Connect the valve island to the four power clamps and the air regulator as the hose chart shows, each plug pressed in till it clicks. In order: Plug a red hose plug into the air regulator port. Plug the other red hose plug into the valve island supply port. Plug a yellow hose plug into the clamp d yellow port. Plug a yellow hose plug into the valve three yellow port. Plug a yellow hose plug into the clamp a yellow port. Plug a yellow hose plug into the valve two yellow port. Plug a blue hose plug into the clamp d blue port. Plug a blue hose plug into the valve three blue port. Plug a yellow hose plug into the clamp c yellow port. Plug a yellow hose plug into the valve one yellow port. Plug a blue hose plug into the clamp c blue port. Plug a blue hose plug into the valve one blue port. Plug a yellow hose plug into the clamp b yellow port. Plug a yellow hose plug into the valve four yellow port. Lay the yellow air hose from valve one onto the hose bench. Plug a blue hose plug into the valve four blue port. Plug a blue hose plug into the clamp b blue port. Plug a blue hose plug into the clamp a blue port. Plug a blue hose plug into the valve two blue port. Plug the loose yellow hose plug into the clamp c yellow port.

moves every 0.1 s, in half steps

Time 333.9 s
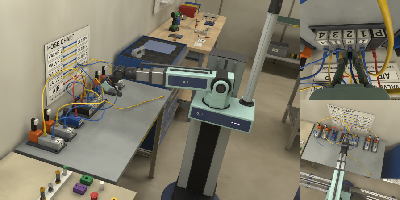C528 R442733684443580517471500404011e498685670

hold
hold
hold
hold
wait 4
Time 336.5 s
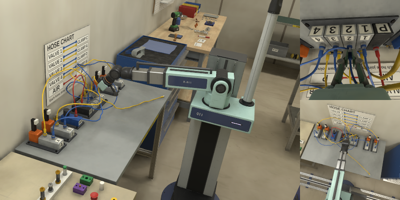C528 R435734686443580517471500404011e493686671

R485498517
R492498508
R500494498
R506490490
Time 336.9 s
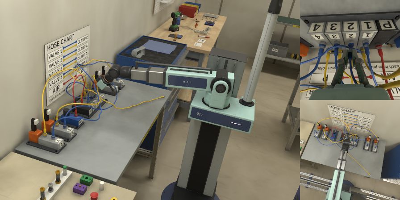C528 R434733688443580517471500404011e491685673

R506490490
hold
hold
R500498500
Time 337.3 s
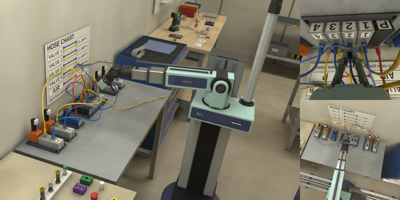C528 R435732687443580517471500404011e492684672

hold
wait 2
R500502500
R500504500498500498500
R498510500498500496500
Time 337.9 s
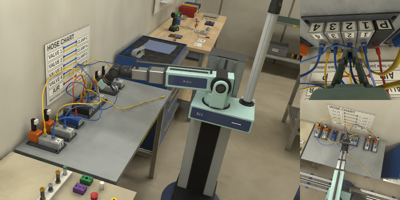C528 R435732687443580517471500404011e492684672

R498516500498500494500
R498520500498500492500
R498522500498500492500
R498522500498500494500
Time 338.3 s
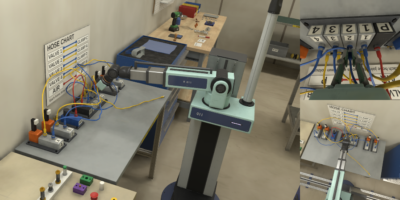C528 R434735687446583516471500404011e489686672

R500524500498500494500
R500528500
R498532500498500494500
R498532502
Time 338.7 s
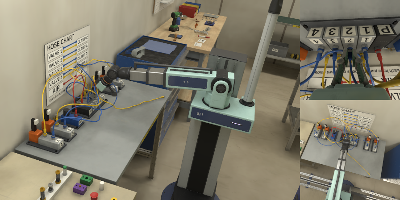C528 R434737687447583516471500404011e489687673

R498526500
R498526500500500496500
R500526500500500500500
R500524500500500502500
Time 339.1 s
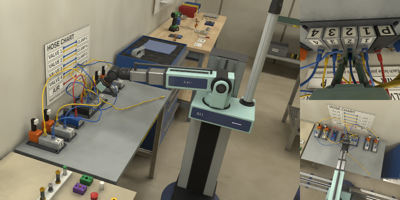C528 R434738687445582517471500404011e489688672

R500522500500500502500
R500514500
R500506500500500498500
R500500500500500498500
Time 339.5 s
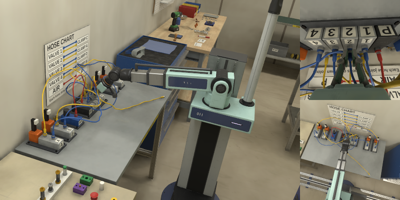C528 R435738687443581517471500404011e491689672

R502494500500500500500
hold
hold
R502494500500500502515
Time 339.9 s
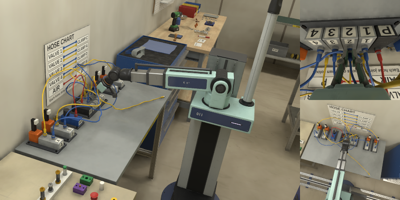C528 R435738687443581517471500404011e491689672

hold
hold
hold
hold
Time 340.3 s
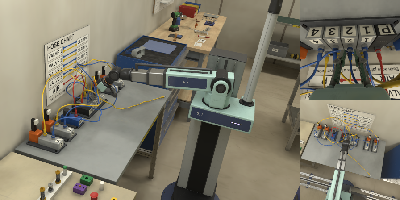C528 R435737687443580517471500404026e492688672

R506498498
R516494495500500498500
R544484487
R573476478500500494500
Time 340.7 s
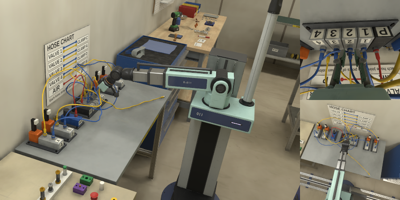C528 R439735685443581517471500404026e494687671

R605466468498500488500
R627458464493500480500
R635452465491498468500
R635444471487496458500
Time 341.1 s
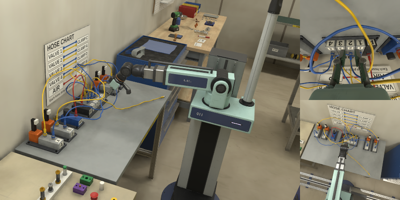C528 R459728680454588514472500404026e509679667

R622440488486490450500
R608436504486484446500
R595438527488478446500
R586442545490472446500
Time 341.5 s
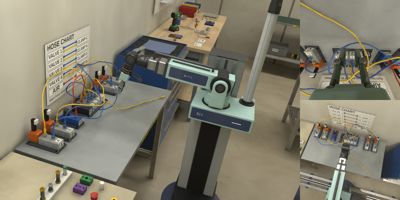C528 R477718681480598504481501402026e513666671

R578452567492468448500
R573462584494466448500
R567474598496464450500
R566484610500464450500
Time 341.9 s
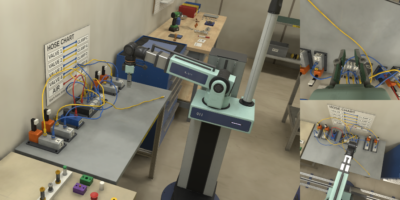C528 R490712694508600500500500400026e509658684

R562494620502462452500
R560502626504462452500
R558508626508462452500
R554514626510464452500
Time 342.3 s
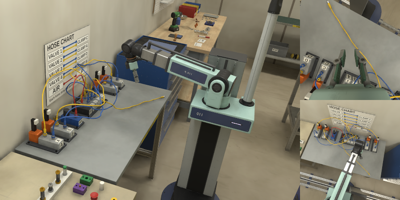C528 R500712715533594507522500402026e504660698

R550520624514466451500
R546526623516466451500
R544534619518466451500
R542544615520468453500
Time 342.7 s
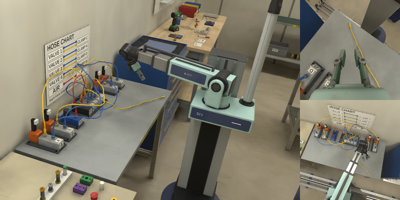C528 R508717734554581523540500408026e500669708

R540560611522470453500
R533574603525470455500
R527588585521476463500
R520592563517480473500
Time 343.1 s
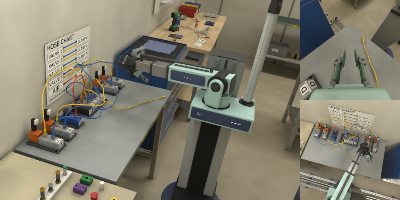C528 R514729750566563541553499415026e498687714

R511584542511488484500
R507568522
R500544510504496496500
R500526504
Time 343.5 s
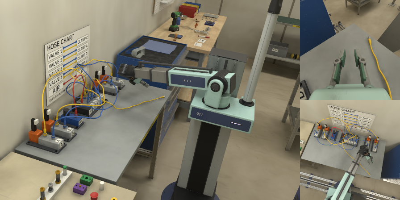C528 R515739754568557546556500417026e498701716

hold
hold
R500502500
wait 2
R510502498
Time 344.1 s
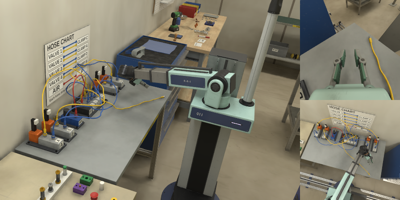C528 R515740754568557547557500418026e498703715

R522502493
R550506486
R573508482
R593514477
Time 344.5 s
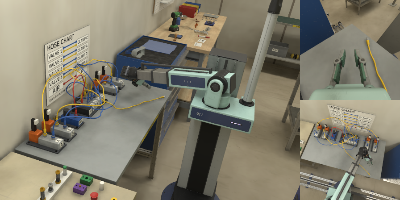C528 R521741752568557547557500418026e504703713

R601518475
R601524477
R597530479
R584540485
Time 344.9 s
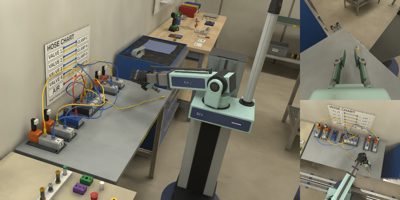C528 R538745749568557547557500418026e520706709

R566546492
R540546497
R522538499
R508526500
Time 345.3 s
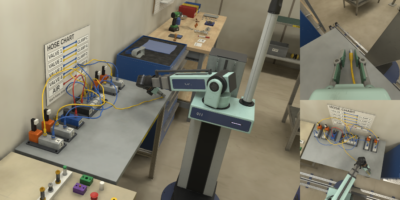C528 R547752748568557547557500418026e528711708

R504516500
R500508500
hold
hold
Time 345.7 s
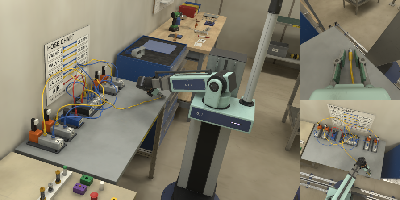C528 R547754748568557547557500418026e528713708

hold
R500500500500500500474
hold
hold
hold
